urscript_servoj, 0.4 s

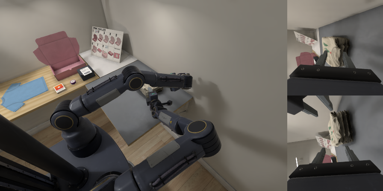R joints 4 78 35 93 136 22 -121, 532 199 921, 40 87 -28, -11 -25 -96, 65. L joints -19 81 -13 38 -59 86 -155, 674 200 939, 11 80 -59, -8 -58 -81, 50. Torso joints 550. Base. Camera 146 -313 1582, 38 58 -73, 79 -61 -7
servoj([0.0697, 1.3529, 0.6122, 1.6244, 2.3781, 0.3830, -2.1036]) # right
rq_move(105) # right
servoj([-0.3375, 1.4052, -0.2297, 0.6651, -1.0367, 1.4987, -2.7070]) # left
rq_move(138) # left
set_torso([0.550])
set_base([0.000, 0.000, 0.0000])

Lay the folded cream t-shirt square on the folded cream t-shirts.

servoj([0.1269, 1.2047, 0.6099, 1.8237, 2.4453, 0.4318, -2.1346]) # right
rq_move(37) # right
servoj([-0.4181, 1.3486, -0.2165, 0.7377, -1.0174, 1.5561, -2.6728]) # left
rq_move(31) # left
set_base([0.000, 0.000, 0.0001])
